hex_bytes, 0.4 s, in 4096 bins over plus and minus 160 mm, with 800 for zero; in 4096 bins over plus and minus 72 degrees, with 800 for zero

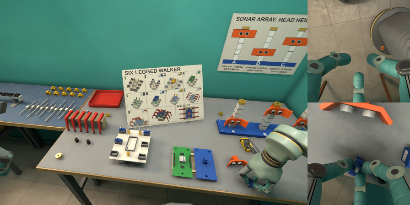R 366 579 260, 0 100 0, 97 0 -26, 8, tips 0 -17 146, 7 7 144, -7 7 144. L -354 321 163, 0 100 0, 97 0 23, 30, tips 0 23 147, 20 -11 147, -20 -11 147. Base. Head -13 38. Camera 603, 0 62 79, 100 0 0

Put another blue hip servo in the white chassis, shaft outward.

7D96166BB80580A8D7FFF8008008007EB7FD7EF80C8057F3800800800800800800C9F800800800800800800800800800800800800800800
